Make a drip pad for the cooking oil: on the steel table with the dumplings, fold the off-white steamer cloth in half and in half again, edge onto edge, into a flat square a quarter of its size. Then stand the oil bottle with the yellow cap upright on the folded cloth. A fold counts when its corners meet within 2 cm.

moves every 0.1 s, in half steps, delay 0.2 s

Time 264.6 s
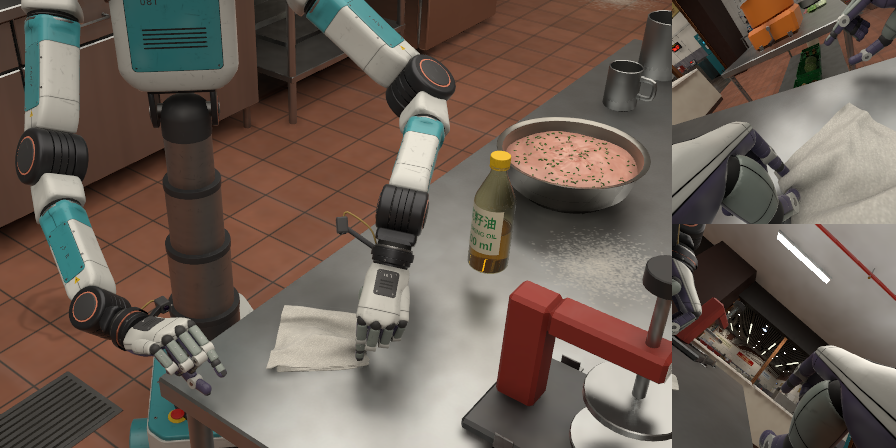C533 R459714477566555449543416466027t515516622i515579623m507537587r492532578l482532570e382680574 L513724506483599503512499599001t515466621i515434623m507465581r492470573l482468565e541663607

Lm500499502
Ll500499502
Lm500500501r500499500
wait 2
Lt499503501i499498500m500500501r499500500
Lt499510501i499493500m500499501r500500501l500500501
Lt499508501i499497500m500499502l500500502
Lt500512501i500493501r500500501
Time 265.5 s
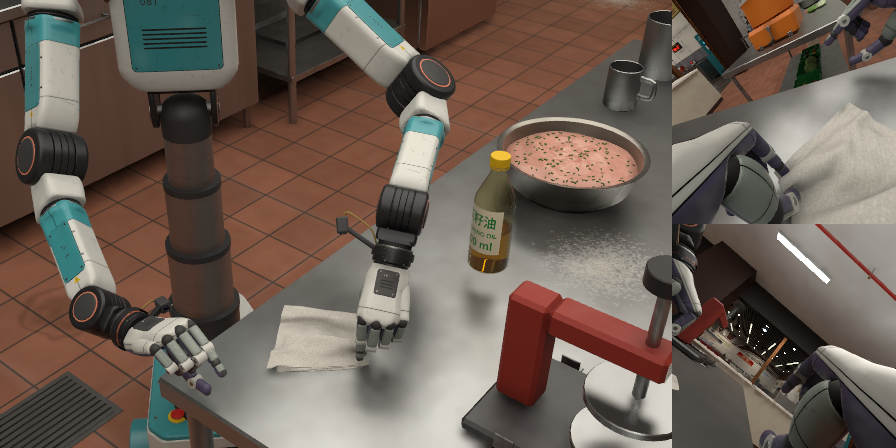C533 R459714477566555449543416466027t515516622i515579623m507537587r492532578l482532570e382680574 L513724506483599503512499599002t516466621i515434623m507465585r491469576l482468569e541663607

Lt500508501i500496501
Lt499511501i500492501
Lt499507501i500495500
Lt499510501i500492500
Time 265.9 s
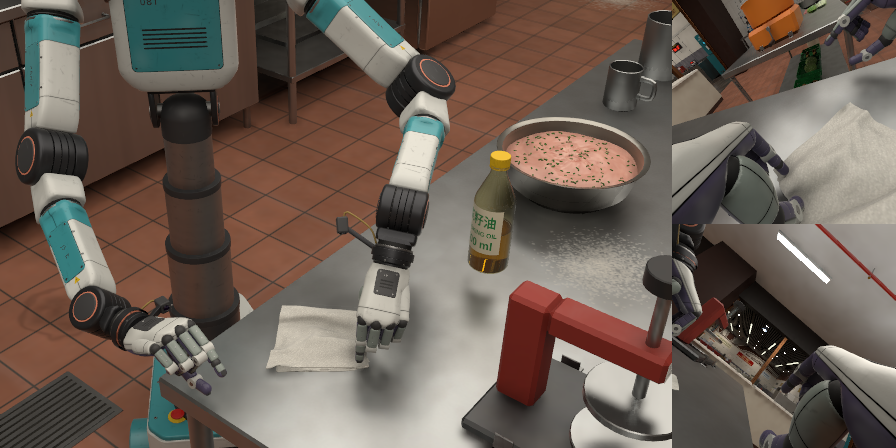C533 R459714477566555449543416466027t515516622i515579623m507537587r492532578l482532570e382680574 L513724506483599503512499599013t516475621i515430623m507464587r491469578l481468570e541663607

L500512503t499505501i500497500
Lt499508500i499494499
Lt499506500i499496499
Lt499509500i499492499
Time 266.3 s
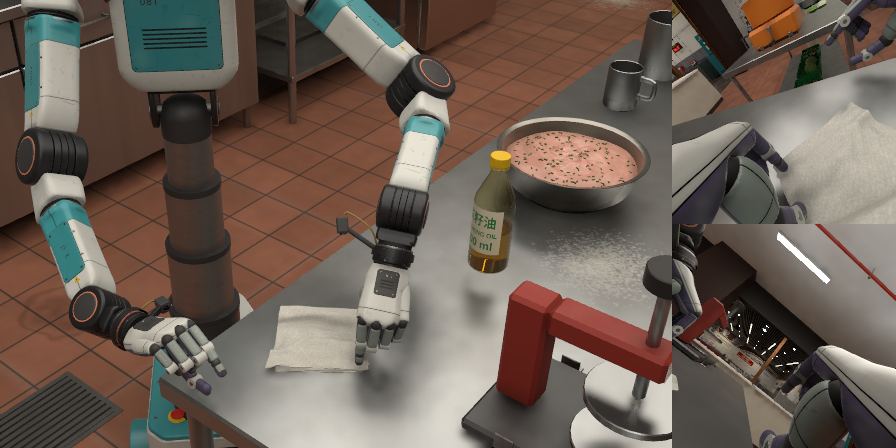C533 R459714477566555449543416466027t515516622i515579623m507537587r492532578l482532570e382680574 L513724506483599503512499599020t516480622i516425623m507464587r491469578l481468570e541663607

Lt499508501
Lt499512500i500490500
Lt498511500i500490500
Lt498511501i500491500
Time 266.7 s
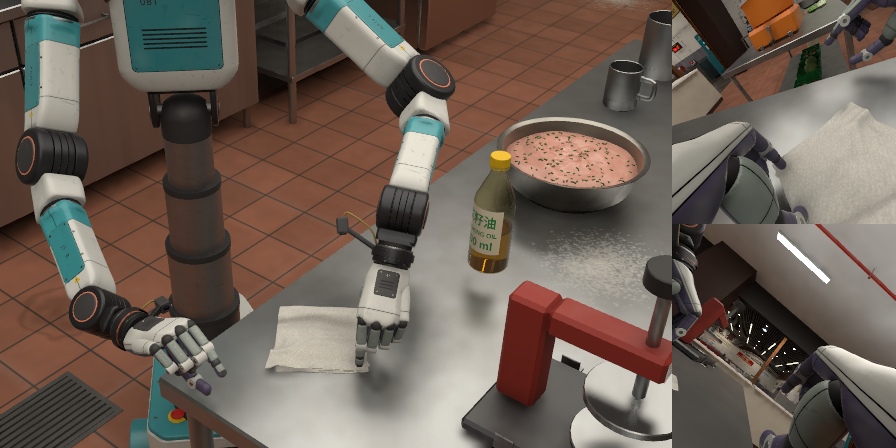C533 R459714477566555449543416466027t515516622i515579623m507537587r492532578l482532570e382680574 L514724506483599503512499599027t516484621i515421622m507464587r491469578l481468570e541663607

Lt498510501
Lt499511501i500498500
Lt500500501i500509500m500501498r500500498l501500499
Lt500492500i501516499m500502496r500501496l502501496
Lt501487499i502518498m500502496
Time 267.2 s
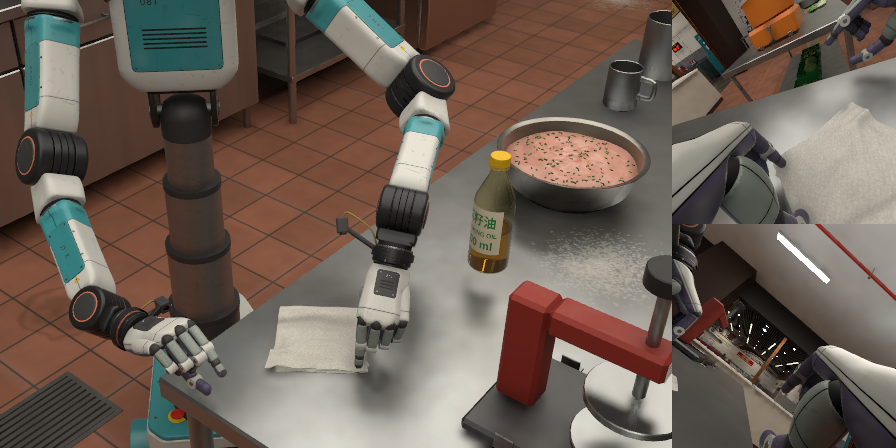C533 R459714477566555449543416466027t515516622i515579623m507537587r492532578l482532570e382680574 L513724506483599503512499599031t515487622i515419623m507464587r491469578l481468570e541663607

Lt500485497i501517497m500502496r500501496l502500496
Lt500493499i500507499m500502496r500501496l502500496
Lt499500500i499499500m500502496r500501496l501500496
Li499497501m500501496r500501496l501501496
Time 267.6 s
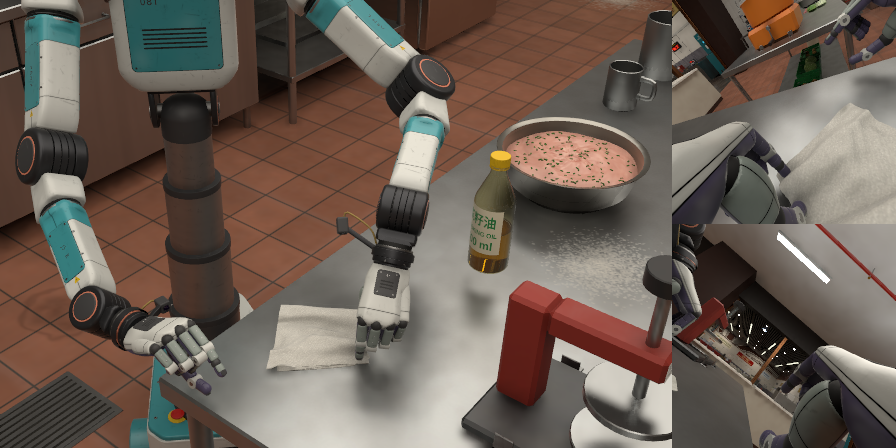C533 R459714477566555449543416466027t515516622i515579623m507537587r492532578l482532570e382680574 L514725506483599504512499599010t517477621i517437622m507466582r492470574l483469566e541663607

Lt499502501m500501496r500501496l500500497
Lt499503501i499497501m500500498l500500499
L500500500m500499500r500500499l500499502
Lt499502501i500498501m500499502l500499504
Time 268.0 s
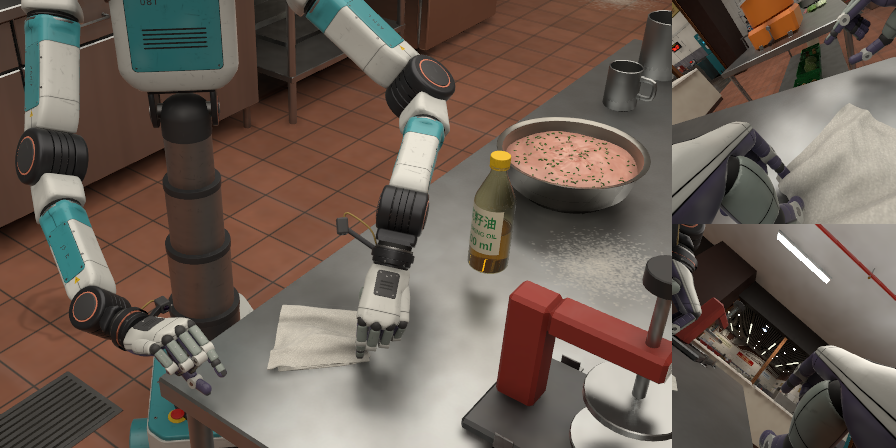C533 R459714477566555449543416466027t515516622i515579623m507537587r492532578l482532570e382680574 L513725506483599503512499599006t516475620i516439621m507468578r492471570l483470561e541663607

Lm500499502r500499501
Lt499499500i500501500m500499502
L500500500t499497500i500503499r500500501
Lt499497500l501500502
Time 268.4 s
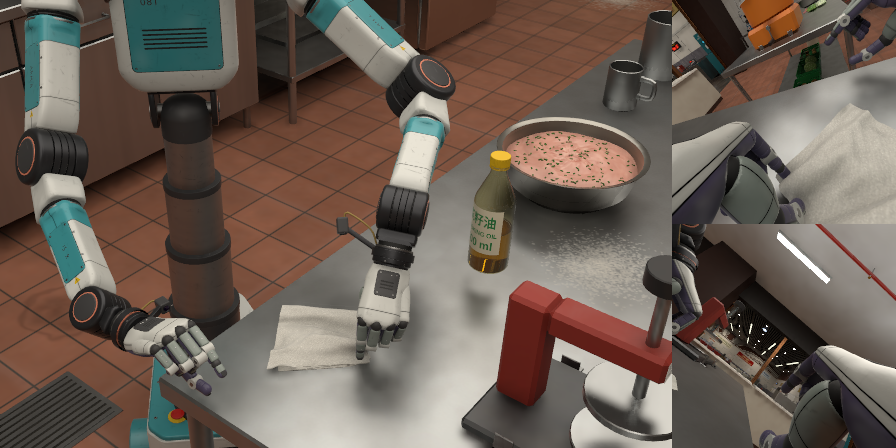C533 R459714477566555449543416466027t515516622i515579623m507537587r492532578l482532570e382680574 L514724506483599504512499599009t516477621i516437622m507467578r492470571l483469563e541663607

Lt500497500
Li500501500
Ll500500501
Lt500501500i500499500m500500501
Lt499508501i499488501m500499503r499499502l500500502
Lt499517501i499476501m499498506r499499503l499499504
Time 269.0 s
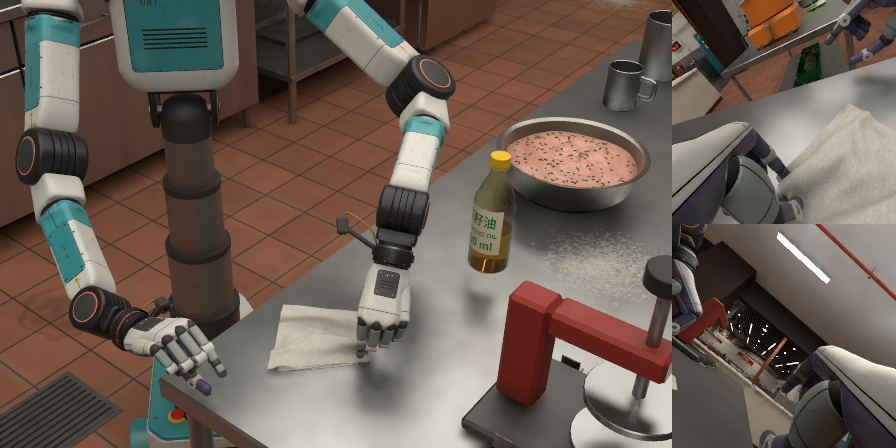C533 R459714477566555449543416466027t515516622i515579623m507537587r492532578l482532570e382680574 L514724506483599504512498599006t516474621i516440622m507466579r492471572l483469564e541663607

Lt500519501i499473500m500499503
Lt500518500i500477499m500499503r500499503l500499504
Lt500513499i500484498m500499503r500499503
Lt499510499i500493499
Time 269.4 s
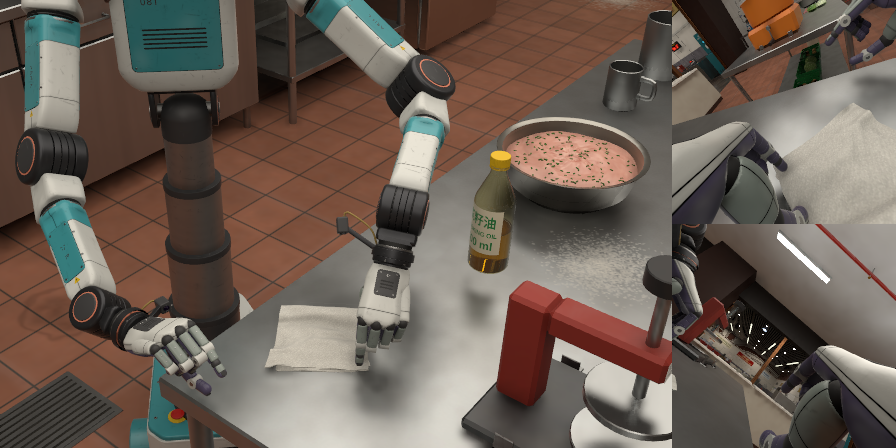C533 R459714477566555449543416466027t515516622i515579623m507537587r492532578l482532570e382680574 L514724505483599504512498599029t515486622i515420623m506465584r491470575l482468567e541662607

Li500501500l500499502
Li500504501
Lt500500499
Lt500498500
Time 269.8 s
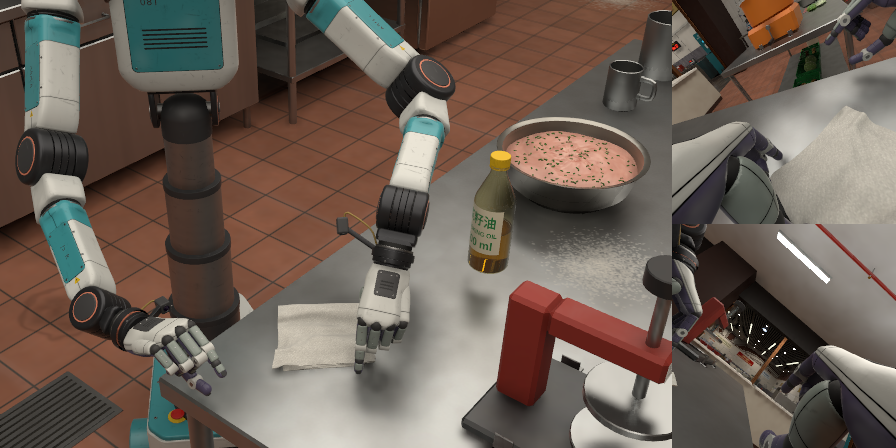C533 R459714477566555449543416466027t515516622i515579623m507537587r492532578l482532570e382680574 L514724506483599504512498599050t515500621i515406621m506464587r491469578l482468570e541663607

Lt500497500i500501500
Lt500496501
Lt500496500r500500499
hold
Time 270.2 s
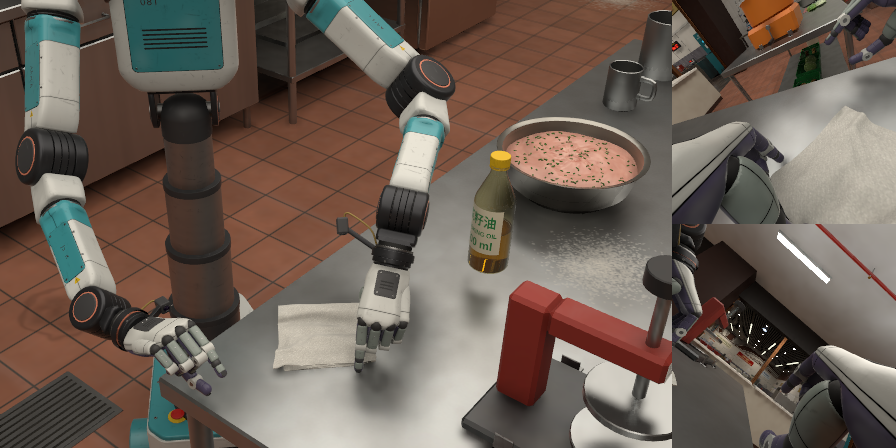C533 R459714477566555449543416466027t515516622i515579623m507537587r492532578l482532570e382680574 L514724506483599504512498599047t515499621i515410622m506464587r491468579l482467570e541663607

Lt500497500
hold
hold
hold
hold
Lt499499501
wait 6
Lt499500499
hold
hold
hold
hold
